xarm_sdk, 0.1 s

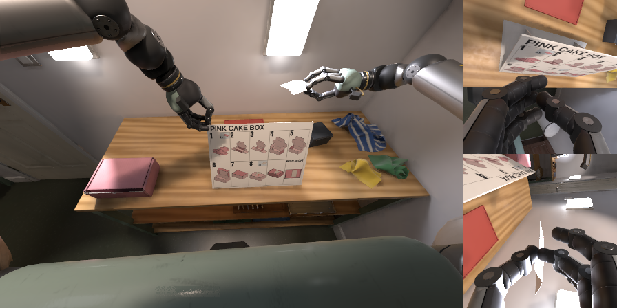R 625 -323 1189, 21 94 -26, 6 26 97, 0, tips 0 -10 145, 23 23 146, 0 4 141, -23 23 146. L 505 49 1165, 5 -40 -91, 11 -91 41, 0, tips 0 4 144, 23 -1 145, 0 -9 147, -23 -3 145. Base. Head -4 54. Camera 128 -8 1503, 58 -4 -81, -7 -100 0
right.set_servo_cartesian([624.9, -323.4, 1188.9, 105.1, 0.1, 167.4])
right.set_gripper_position(0)
right.move_thumb(0.0, -9.6, 145.4)
right.move_index(23.0, 22.9, 146.4)
right.move_middle(0.0, 4.2, 141.3)
right.move_ring(-23.0, 23.0, 146.5)
left.set_servo_cartesian([505.3, 48.9, 1164.6, 156.0, -0.3, 7.1])
left.set_gripper_position(0)
left.move_thumb(0.0, 4.5, 143.9)
left.move_index(23.0, -0.8, 144.9)
left.move_middle(0.0, -8.6, 147.3)
left.move_ring(-23.0, -2.7, 144.7)
base.move(0.0, 0.0, 0.0)
head.move(-3.9, 53.9)

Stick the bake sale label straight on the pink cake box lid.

right.set_servo_cartesian([624.9, -322.7, 1189.1, 105.1, 0.1, 167.4])
right.move_thumb(0.0, -4.5, 143.3)
right.move_index(23.0, 22.2, 146.4)
right.move_middle(0.0, -0.6, 138.9)
right.move_ring(-23.0, 22.4, 146.4)
left.set_servo_cartesian([505.3, 49.4, 1164.6, 156.0, -0.2, 7.2])
left.set_gripper_position(2)
left.move_thumb(0.0, -1.8, 140.5)
left.move_index(23.0, -1.4, 144.9)
left.move_middle(0.0, -1.6, 144.6)
left.move_ring(-23.0, -2.4, 144.5)
base.move(0.8, 62.2, -0.3)
